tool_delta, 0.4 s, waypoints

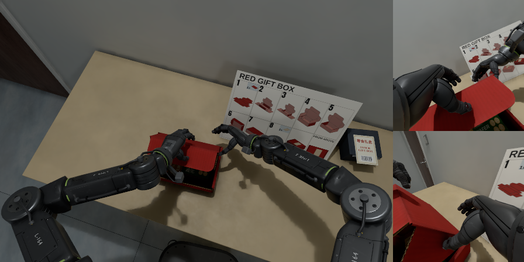R 76 880 332, -72 67 -15, -21 0 98, 72, tips 13 -3 104, 17 81 105, 3 82 105, -11 82 103, -23 82 89. L -24 797 281, 42 90 14, -23 26 -94, 51, tips 13 -7 105, 18 -71 106, 3 -71 105, -11 -71 102, -23 -72 92. Base. Camera 1027, 0 92 39, 100 0 0

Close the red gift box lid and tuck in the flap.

R493497508501500499497t501503501i500500500m500500500r500500500l500500500 L497512507502501501501t498500499i500500500r500500500l500500500 B500500500
